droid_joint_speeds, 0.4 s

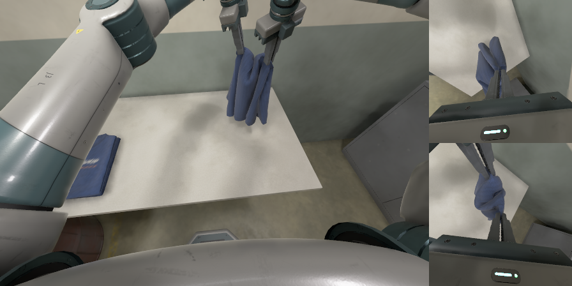R joints 112 40 -101 100 -95 88 -144, 693 -257 1251, 33 -15 -93, 35 -90 27, 5. L joints 99 -10 -82 36 97 -80 -67, 778 -169 1250, 15 -33 -93, 90 -35 27, 6. Torso joints 846. Base. Head -5 55. Camera 130 -9 1560, 57 -5 -82, -9 -100 0

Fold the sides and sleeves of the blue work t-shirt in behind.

[0.00, 0.00, 0.00, 0.00, 0.00, 0.00, 0.00, 1.00, 0.00, 0.00, 0.00, 0.00, 0.00, 0.00, 0.00, 0.96, 0.000, 0.000, 0.000, 0.000, 0.00, 0.00]
